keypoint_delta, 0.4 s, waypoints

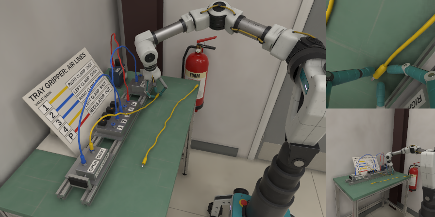R -26 721 1038, 13 94 31, -94 1 35, 24, tips 0 -18 200, 18 9 201, -15 9 199. Camera 740, 1 62 78, 100 -1 0

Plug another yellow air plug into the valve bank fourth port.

R500515499510500498491501504t500500499i514506503m501500500
